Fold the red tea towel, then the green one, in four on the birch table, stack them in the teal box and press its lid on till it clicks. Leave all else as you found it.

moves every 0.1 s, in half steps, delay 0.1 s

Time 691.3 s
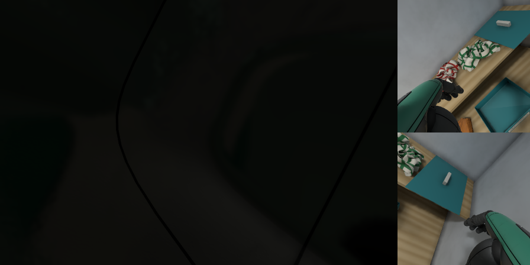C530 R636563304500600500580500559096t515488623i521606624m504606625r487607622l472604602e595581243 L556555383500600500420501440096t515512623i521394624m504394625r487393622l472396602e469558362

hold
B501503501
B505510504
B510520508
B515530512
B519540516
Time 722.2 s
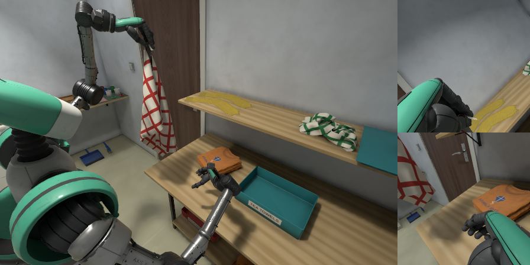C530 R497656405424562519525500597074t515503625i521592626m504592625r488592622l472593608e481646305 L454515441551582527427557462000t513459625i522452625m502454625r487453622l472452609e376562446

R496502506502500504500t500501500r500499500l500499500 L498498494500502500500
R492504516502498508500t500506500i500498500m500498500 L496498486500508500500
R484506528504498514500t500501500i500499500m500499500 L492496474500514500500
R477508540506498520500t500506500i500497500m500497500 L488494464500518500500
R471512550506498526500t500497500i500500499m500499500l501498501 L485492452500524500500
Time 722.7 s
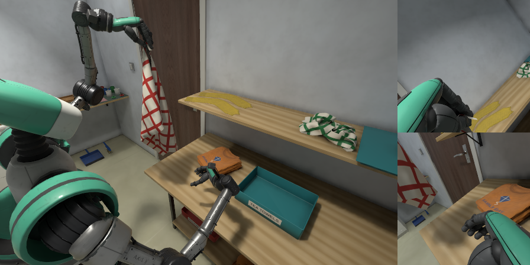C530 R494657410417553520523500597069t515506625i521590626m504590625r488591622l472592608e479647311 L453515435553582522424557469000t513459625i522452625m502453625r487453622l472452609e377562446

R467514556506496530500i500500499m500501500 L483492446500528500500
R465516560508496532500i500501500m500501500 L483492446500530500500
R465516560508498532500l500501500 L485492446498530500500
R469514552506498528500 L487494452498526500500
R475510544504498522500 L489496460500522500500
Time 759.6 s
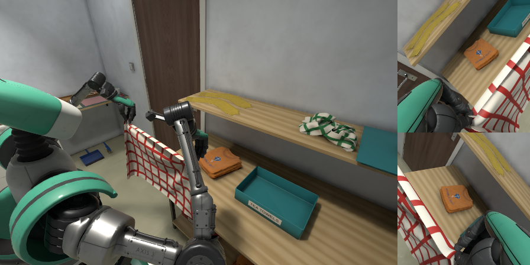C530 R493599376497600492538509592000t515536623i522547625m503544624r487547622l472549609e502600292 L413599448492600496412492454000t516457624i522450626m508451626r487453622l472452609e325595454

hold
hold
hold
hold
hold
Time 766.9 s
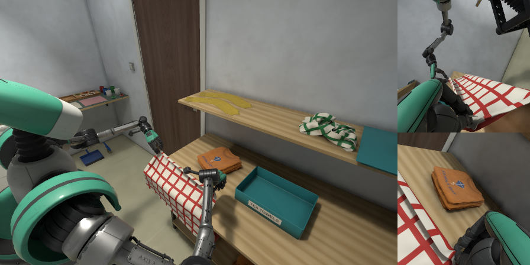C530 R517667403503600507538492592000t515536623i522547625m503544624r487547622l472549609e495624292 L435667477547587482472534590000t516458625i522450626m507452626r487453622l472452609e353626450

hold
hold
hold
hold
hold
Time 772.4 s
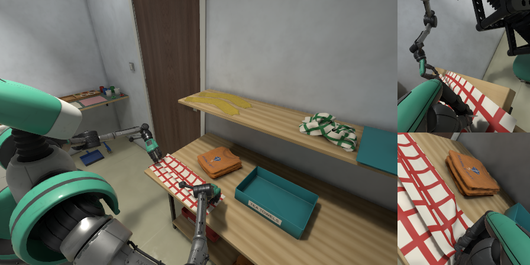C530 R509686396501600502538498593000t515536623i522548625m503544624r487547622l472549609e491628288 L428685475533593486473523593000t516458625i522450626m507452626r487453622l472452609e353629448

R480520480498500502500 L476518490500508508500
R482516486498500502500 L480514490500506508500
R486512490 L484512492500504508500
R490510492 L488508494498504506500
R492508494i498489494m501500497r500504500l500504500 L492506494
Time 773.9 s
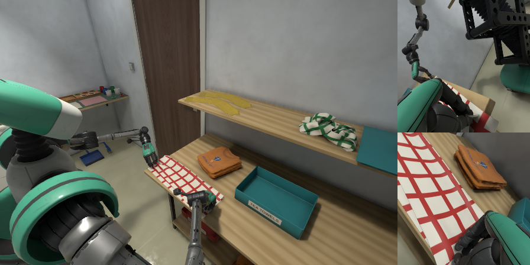C530 R505691392500600501538499593001t515533624i521548625m504550625r487551622l472553609e490628285 L421690472524595482477523595000t516458625i522450626m507452626r487453622l472452609e352629448

Rt500503501i500503501 L494500490498504504500
Rt500505500i500503500 L494498494
Rt500506500 L496498496498502502500
Rt500506500
Rt500506500
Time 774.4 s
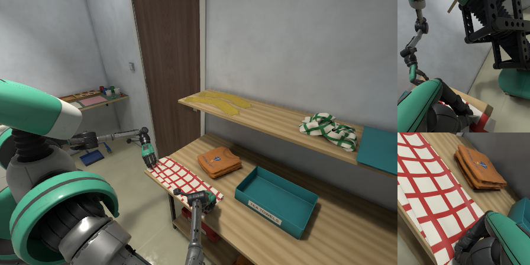C530 R505691392500600501538499593000t514538625i521548625m504551625r487551622l472553609e490628285 L420690470521596480479524595000t516458625i522450626m507452626r487453622l472452609e351629448

Rt501506498i500500499m500499500
Rt501505498
Ri500501500
Rt501505499i500500499m500499500
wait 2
Rt501504498i500501500
Rt501503499i500502501
Rt501500499i501507502m500503500r500503500l500503501 Lt502477489i498511495m498506496r500497501l499496501
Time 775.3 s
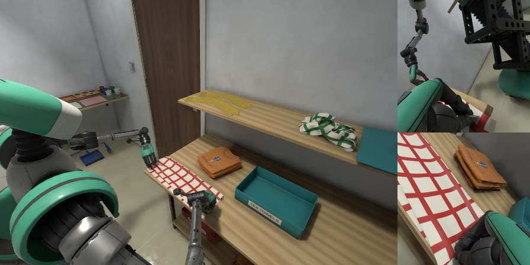C530 R505691392500600501538499593000t514539625i521548625m504550625r487551622l472553609e490628285 L420690470521596480479524595000t516458625i522450626m507452626r487453622l472452609e351629448

Rt501491500i501513502m500511501r500511500l499509501 Lt500497497i499497500m497492500r499486501l498487501
Rt500483500i501519501m500522502r500515500l500517500 Lt499515500i500484500m499479501r500478500l499480501
Rt500483500i500519500m500517500r500518500l501517499 Lt499522500i500479499m498478500r500483500l500482500
Rt500490500i499514499m500511499r500511500l501512499 Lt499524501i499481499m499482500r501492499l502487499
Ri499507498m500504499r500507500l500507500 Lt500512500i499490499r500493500
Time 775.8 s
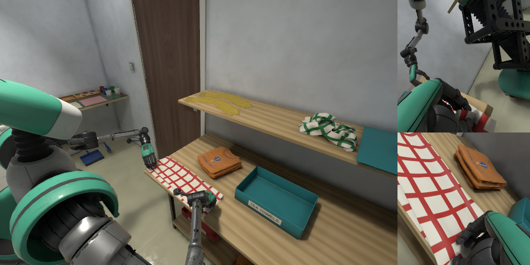C530 R505691392500600501538499593030t515523624i521568627m504569626r487568622l472570609e490628285 L420690470521596480479524595025t515473624i522433625m505432626r487433622l471431610e351629448

Rr500503500l500503500 Lt500503500i499498500l501495499
Ri500501499 Lr500496500
Rm500501500
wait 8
R500498500 L500498500
R500492498 L498492500502498502500
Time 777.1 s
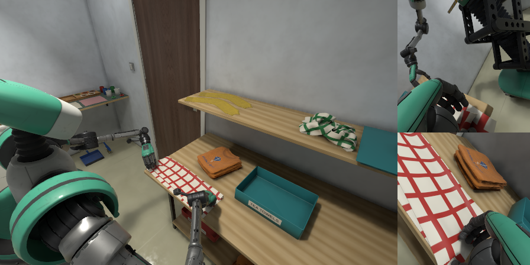C530 R505691392500600501538499593036t515521625i521572625m504572625r487573622l472575609e490628285 L420690470521596480479524595037t515479624i521428625m504427625r487427622l472425609e351629448

R500484498 L498484498504498504500
R500474498 L498476498504496506500
R498466496 L498466496504492508500
R500460494 L496460498506484510500
R500456494498500500500 L496458498508478512500
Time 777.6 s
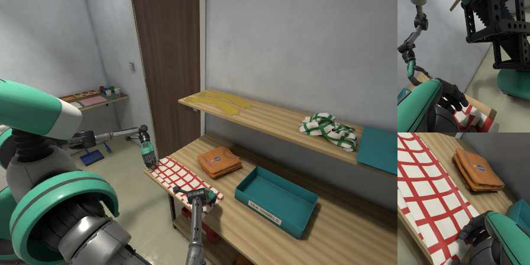C530 R505685391500600501538499593036t515521625i521572625m504572625r487573622l472575609e491624283 L419684470517597485473520594037t515479624i521428625m504427625r487427622l472425609e345627449

R500456494 L494456496506468514500
R502454494 L494456494506460514500
R502456494 L496456496506456512500
R502456494 L496458496506454514500
R502458494 L496460496504456512500
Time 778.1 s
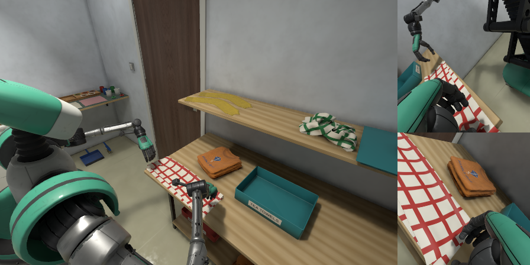C530 R505673389500600500538500592036t515521625i521572625m504572625r487573622l472575609e493619281 L418672469508600496441508580037t515479624i521428625m504427625r487427622l472425609e331622449

R500464496 L498466498504462510500
R500474496 L498474498504472508500e476476502
R502482498 L498482498502482506500
R502490500 L498490500500490502500
R500496500 L500496500500496500500
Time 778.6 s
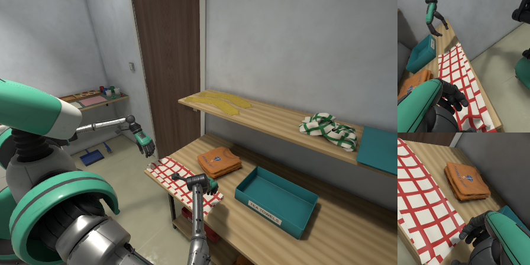C530 R506665388500600500538500592036t515521625i521572625m504572625r487573622l472575609e494616281 L417665469500600500421500561037t515479624i521428625m504427625r487427622l472425609e325617449

hold
L500500500
hold
B502500500
B508500500
B516499500
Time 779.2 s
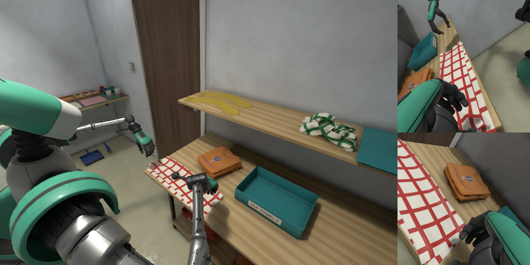C530 R506665389500600500538500592036t515521625i521572625m504572625r487573622l472575609e494616282 L417665469501600500420500561037t515479624i521428625m504427625r487427622l473425609e326617450

B523499500
B528499499
B533499499
B537498500
B539498500
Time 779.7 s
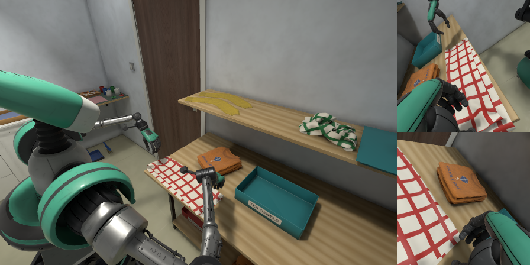C530 R516665399500600500538500592036t515521625i521572625m504572625r487573622l472575609e506616293 L427665480501600500421500561037t515479624i521428625m504427625r487427622l472425609e337617462

B539498499
B538499499
B537499499
B533498500
B528498500
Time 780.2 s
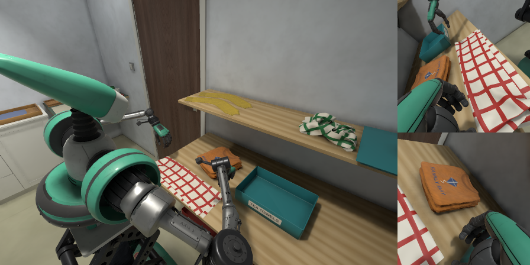C530 R531665413500600500538500592036t515521625i521572625m504572625r487573622l472575609e519616307 L442665494500600500421500561037t515479624i521428625m504427625r487427622l472425609e351617476

B522499500
B515500499
B507500500
hold
hold
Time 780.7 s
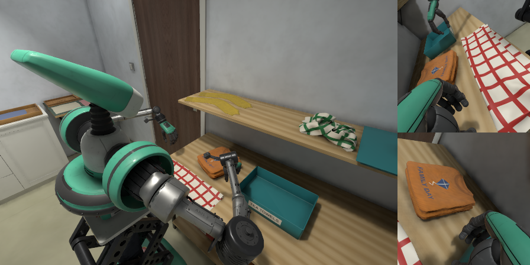C530 R537665420500600500538500592036t515521625i521572625m504572625r487573622l472575609e524616311 L448665500500600500421500561037t515479624i521428625m504427625r487427622l472425609e356617481

hold
hold
hold
hold
hold
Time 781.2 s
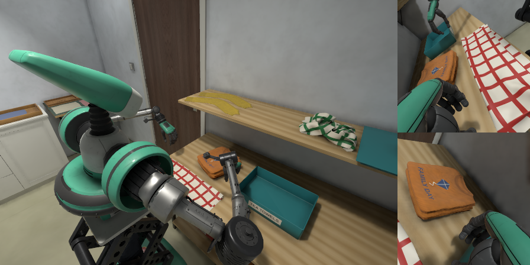C530 R537665419500600500538500592036t515521625i521572625m504572625r487573622l472575609e524616311 L448665500500600500421500561037t515479624i521428625m504427625r487427622l472425609e356617481

R490498504500494500500t500499500i500501500m500501500r500501500l500501500 L498498488500496500500t500501500i500499500m500499500r500498500l500499500
R480500510500486500500t500494500i500506500m500506500r500506500l500506500 L498500474500492500500t500507500i500493500m500493500r500493500l500494500
R464500520500476500500t500491500i500509500m500509500r500509500l500509500 L495500452500488500500t500509500i500491500m500491500r500491500l500492500
R450498527502468500500t500492500l500508500 L493500434500484500500l500493500
R436498533502460500500 L491498416500478498500l500496500
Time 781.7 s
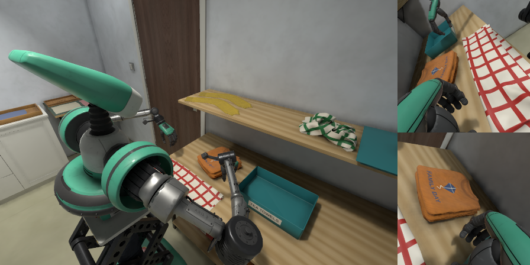C530 R531665422500600500526500597049t515515625i521579625m504579626r487580622l472582609e524619314 L447665493500600500417500555051t515486624i521420625m504420625r487420622l472418609e350615479

R428498537502452500500 L491498404498474498500
R423498541502450500500r500501500 L489498398498474500500
R423500541500450500500 L491500398498476500500
R425502543500450502500 L497504402498480498500
R427506543502450502500 L505506408
